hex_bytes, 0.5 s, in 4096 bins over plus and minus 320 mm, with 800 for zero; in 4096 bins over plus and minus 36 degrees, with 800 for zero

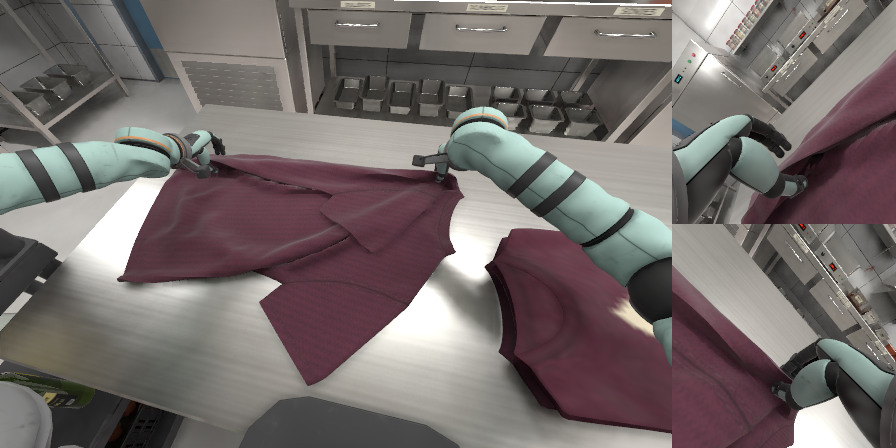R 210 444 441, 1 100 0, 22 0 98, 0, tips 13 37 102, 17 49 105, 5 48 105. L -298 422 503, 4 95 30, -12 31 -94, 35, tips 13 -16 105, 18 -63 105, 4 -63 105. Base. Head 12 42. Camera 467, -3 81 59, 100 4 0

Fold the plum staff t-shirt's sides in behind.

800800800800800800FFF8008008008008008008008008007FF7F687880080080091C800800800800800800800800800800800800800800
